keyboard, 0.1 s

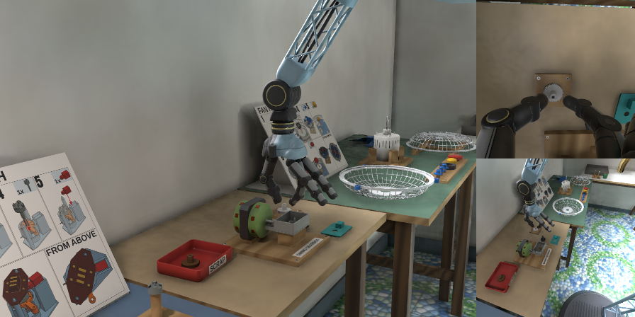R 117 426 1363, 3 100 -2, 82 -3 -56, 23, tips 0 -24 176, 30 125 157, 0 22 178, -30 124 157. Camera 480, -1 23 97, 100 2 0

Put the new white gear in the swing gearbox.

> a1 f2 e1
